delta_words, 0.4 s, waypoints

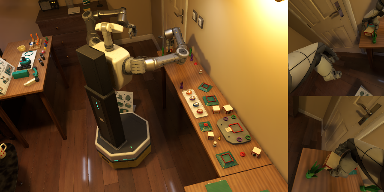R 161 1150 1918, 0 100 0, 31 0 95, 53, tips 13 16 134, 25 85 135, 7 85 135, -11 44 66. L -181 1004 1920, 0 100 0, -55 0 -83, 40, tips 14 -23 134, 25 -79 135, 7 -79 135, -12 -79 131. Base. Camera 1995, -5 68 73, 100 8 0

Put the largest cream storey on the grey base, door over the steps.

R left 16 up 89 near 7 cw 1 close 15t501521497i499490499m500490498r500501496 L right 0 open 1t500499500r500500500
